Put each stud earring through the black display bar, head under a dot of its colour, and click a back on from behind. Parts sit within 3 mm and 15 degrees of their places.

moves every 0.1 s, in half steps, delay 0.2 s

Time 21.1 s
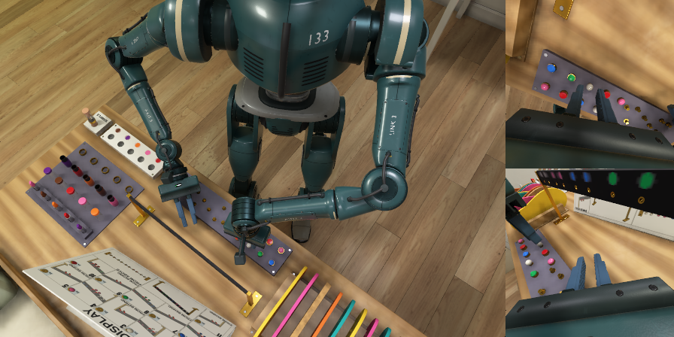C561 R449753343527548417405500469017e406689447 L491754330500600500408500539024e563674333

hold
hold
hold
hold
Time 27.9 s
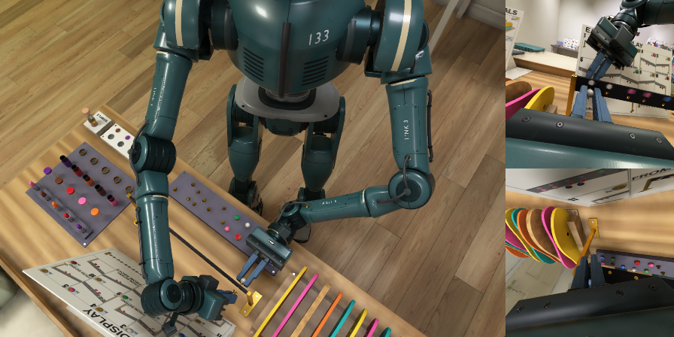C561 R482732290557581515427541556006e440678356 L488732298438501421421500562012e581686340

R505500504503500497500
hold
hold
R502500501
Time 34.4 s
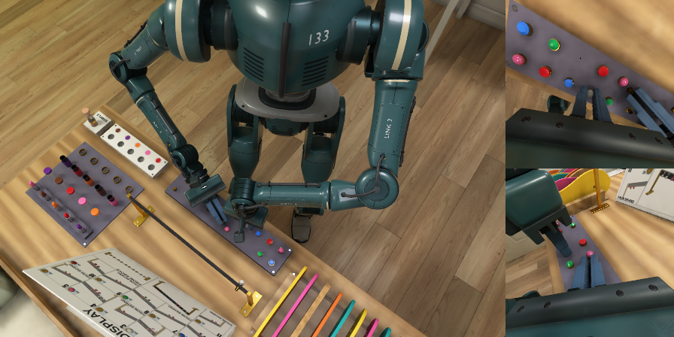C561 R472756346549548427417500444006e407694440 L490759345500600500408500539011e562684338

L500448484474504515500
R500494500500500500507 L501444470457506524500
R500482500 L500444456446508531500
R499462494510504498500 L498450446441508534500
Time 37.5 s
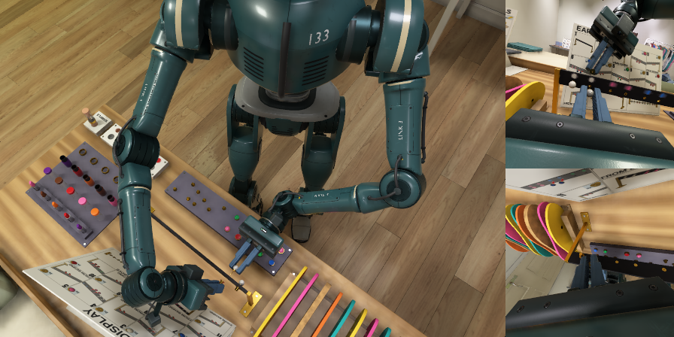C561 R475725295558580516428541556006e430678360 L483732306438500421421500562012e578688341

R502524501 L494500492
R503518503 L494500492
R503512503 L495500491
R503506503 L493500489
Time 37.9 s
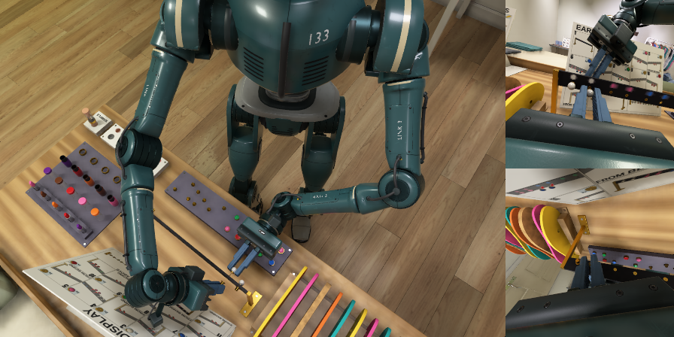C561 R475731295558580516428541556006e432680360 L482732305438501421421500562012e577688341

R503502505 L493500489
R505500507 L494500492
R505500507 L495500493
hold
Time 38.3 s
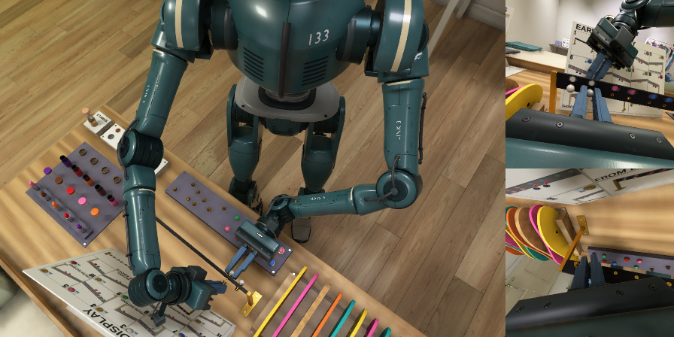C561 R476732296558580516428541556006e432680361 L481732303438501421421500562012e576688341

hold
hold
hold
R502500501
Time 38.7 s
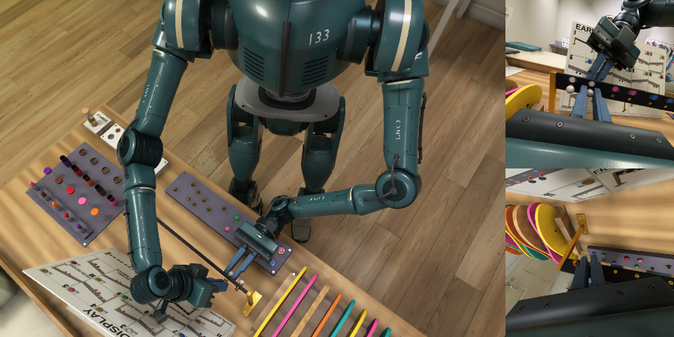C561 R476732297558580516428541556006e431681361 L480732303438501421421500562012e575688341

R503500505
R503500505
R503502505
hold
hold
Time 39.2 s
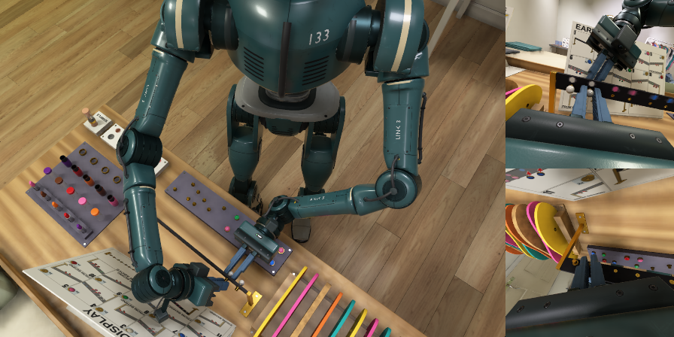C561 R477732297558580516428541556006e431682362 L480732303438501421421500562012e575688341

hold
R503500505501498498514 L498500496500500500514
R503500505501498498511 L498500496500500500510
L497500497
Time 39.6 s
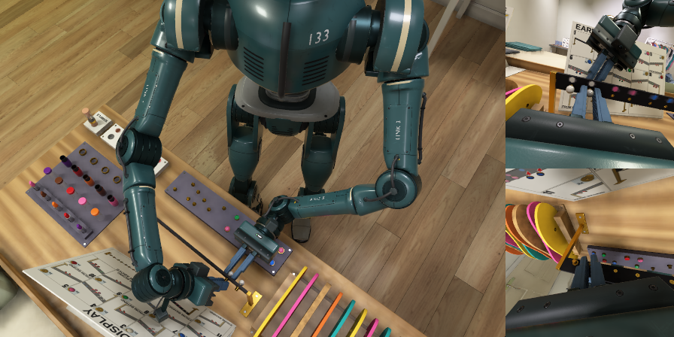C561 R477732297558580515428541556007e430682362 L480732303438501421421500562012e575688341

hold
R494496495 L505500507
R488490490 L518500522
R481468492492498504500 L529502537510496498500e528498500
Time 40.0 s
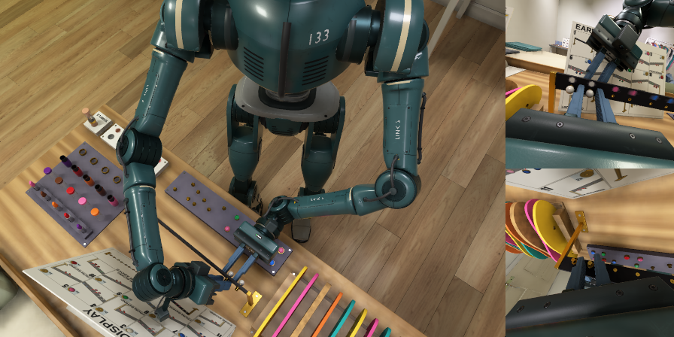C561 R477732298558580516428541556017e430682362 L480732303438501421421500562022e576688341

R476434501475492508500 L535504539526490493500e534492497
R469424521463488511500 L536506535537484489500e534490497
R465440549459484513500 L537508531543482489500
R463460570456484513500 L537512528546482488500
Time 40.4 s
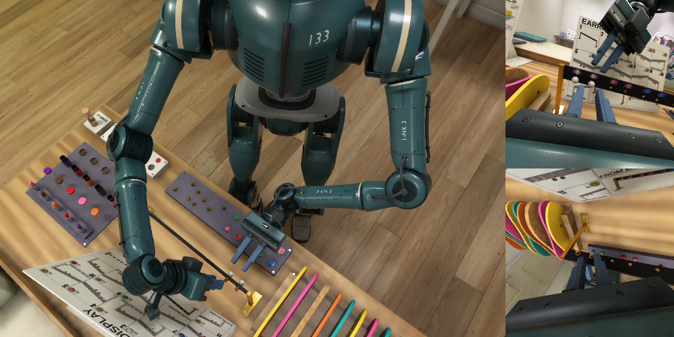C561 R472720298553585506423545545017e421680367 L488733310444517419417494556022e582687341

R462484588452482515500 L541516529550480487500
R463508602446480515500 L546520533554478485500
R466532607445478517500 L549524532557478485500
R472546604445478517500 L548528529560478484500e515480491
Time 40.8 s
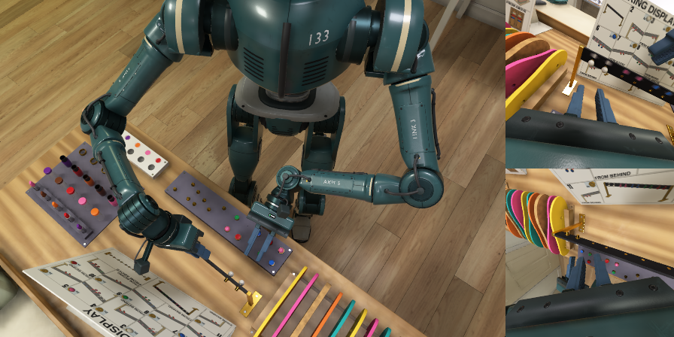C561 R464716316543588480413546518017e401681390 L497736317459551424409485539022e588685340

R476560595443478515500 L547532528560476484500e510480490
R480572587443480515500 L545534527558476483500
R486576574446480515500 L541536523554478485500
R491574558452482515500 L534536518550480487500
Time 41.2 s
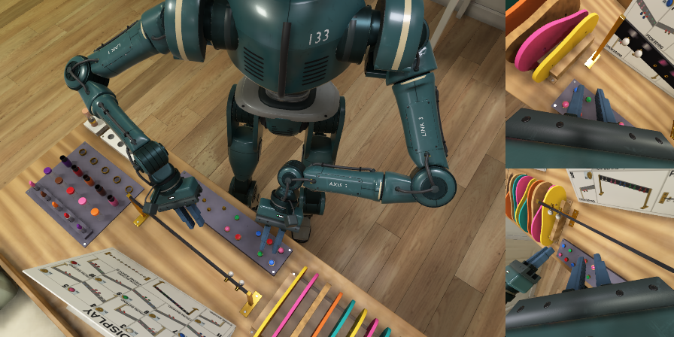C561 R458727334537581454407536490017e391676414 L505741322476579444403484519022e590682339

R494572545452482515500 L529538516550480487500
R499568533447482514500 L521536512553480486500
R501564524450482516500 L514532509550480487500
R499554517463486514500 L506526505539486491500
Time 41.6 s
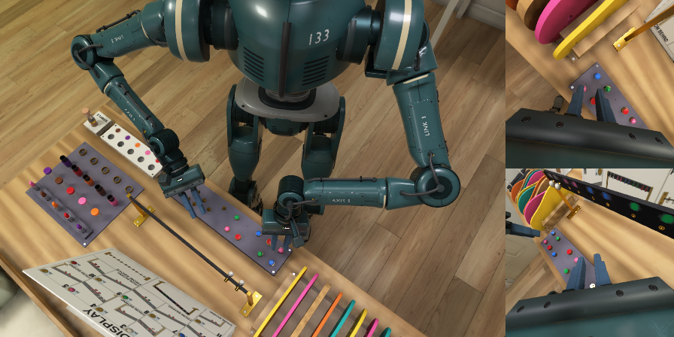C561 R457744347537560429408515464017e394678438 L513750326494598480400493497022e590680338

R498538509477492509500 L503518503525490495500
R497518503489498504500 L502510501513496497500
R500504500496500502500
hold
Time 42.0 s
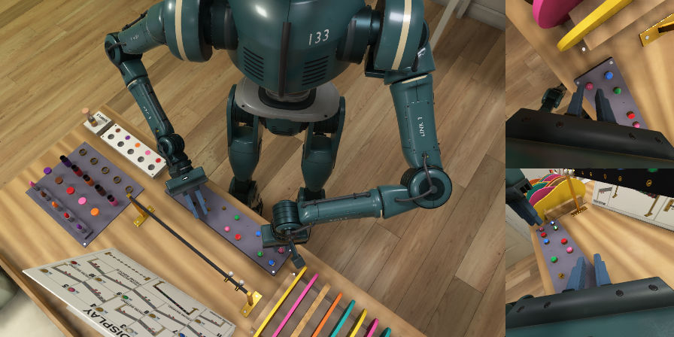C561 R456753349538549422410500456017e406688450 L514754327500600500401500488022e586681338

hold
hold
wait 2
R525500513 L500508500
R554500526 L500518500
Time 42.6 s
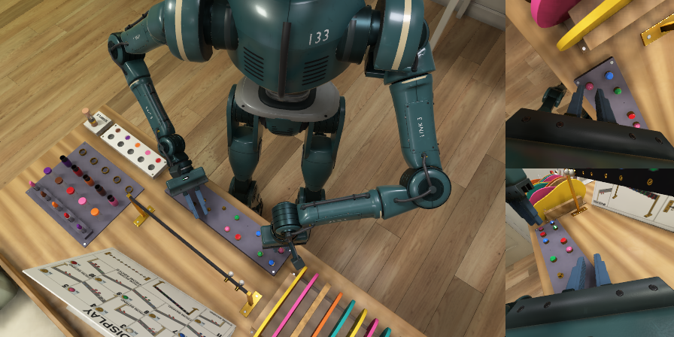C561 R457752349538549421410500456017e406688451 L514754327500600500401500488022e586681338

R564502532 L500522500
R560502528 L500520500
R545508521 L500516500
R527512512 L502512501
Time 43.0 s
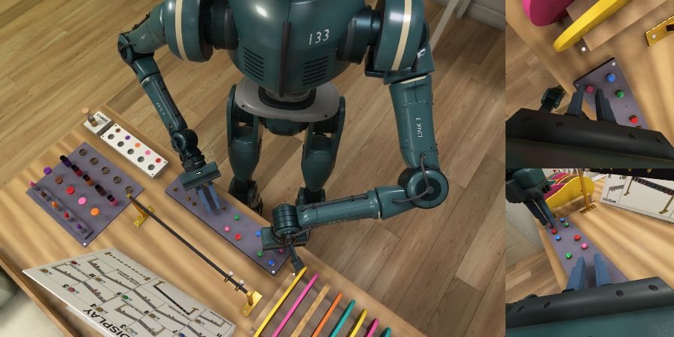C561 R468753355538549421410500456017e414692456 L514758327500600500401500488022e586683339

R511516506 L500508500
R503514503 L500506500
R500510500
hold
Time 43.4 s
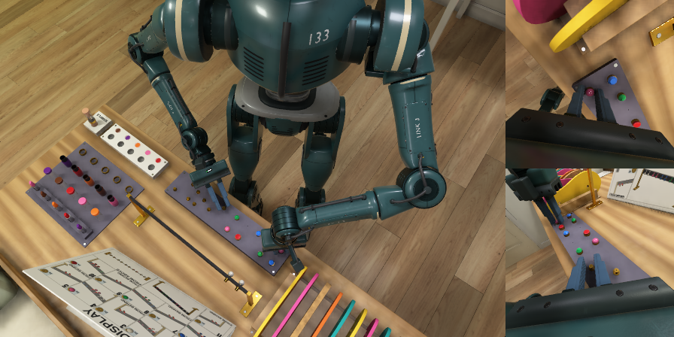C561 R472756357538549421410500456017e418694458 L514760327500600500401500488022e585684339

hold
hold
R500500500500500500490 L500500500500498500478
hold
hold
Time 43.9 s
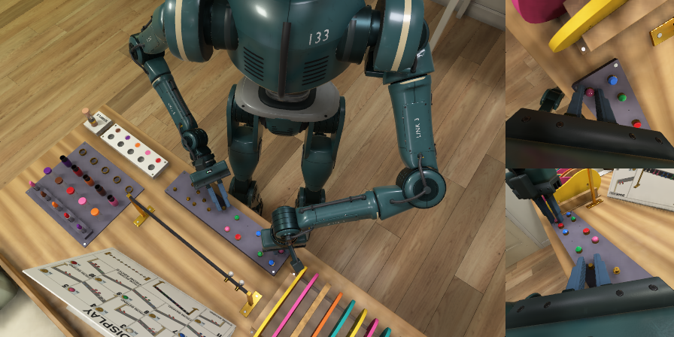C561 R472756357538549421410500456013e418694457 L514760327500600500401500488020e585684339

hold
R500494500 L500490500
R500484500500500500497 L500474500
R498462496508502496500 L496458499490504502500
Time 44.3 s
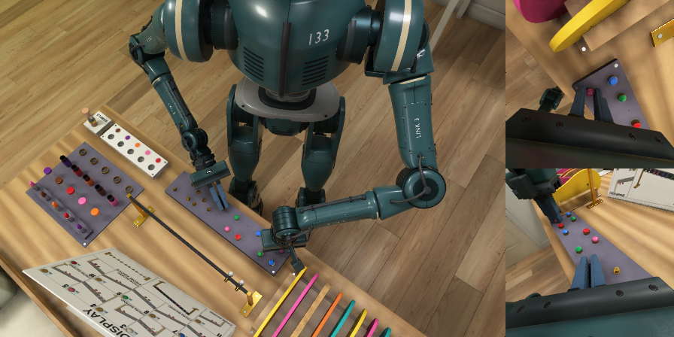C561 R472756357538549421410500456006e418694457 L514759327500600500401500487016e585684339

R497438487525506489500e421464442 L488450498475508508500
R496420471540512483507 L475450495462512515500
R496418458548514480500 L462454492453514519500
R492422447552514481500 L452458492448516519500
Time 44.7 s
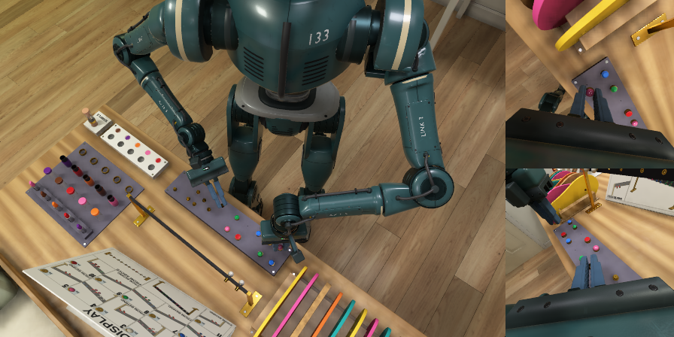C561 R472744353538558428409513462006e404688446 L511750326493598484401492493016e589681338

R491432438552512481500 L451462491449516518500
R492438431551512479500e486490395 L449466489451514519500
R492444421552514478500 L445468485448514522500
R493448411555516478500 L439470483445516522500
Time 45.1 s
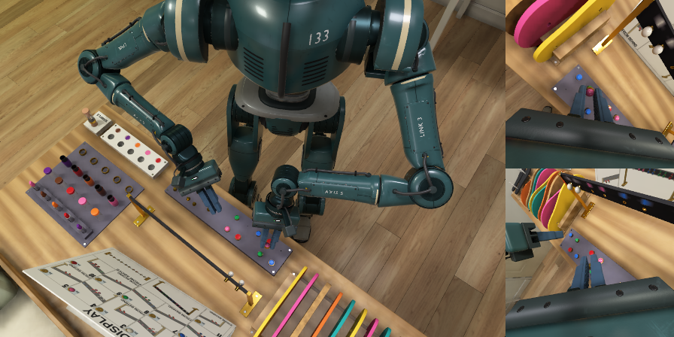C561 R469729340541575448409537481006e394682422 L501741324476584451403479510016e587682338

R492454403556516479500 L436472481444518521500
R495462400557516477500 L437476479443518523500
R495476400556516476500 L439478476443516523500e467520512
R494492404555516478500 L444482474444516521500e464518509
